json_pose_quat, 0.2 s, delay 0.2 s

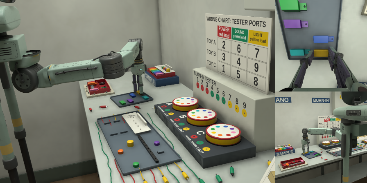R 746 205 38, 0 0 -100, -14 99 0, 44. Base. Camera 420 -1267 522, 20 93 -31, 97 -24 -9
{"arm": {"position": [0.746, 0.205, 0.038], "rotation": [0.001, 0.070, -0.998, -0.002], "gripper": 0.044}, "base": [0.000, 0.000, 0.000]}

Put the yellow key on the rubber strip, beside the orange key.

{"arm": {"position": [0.746, 0.205, 0.068], "rotation": [0.001, 0.069, -0.998, -0.001], "gripper": 0.038}}
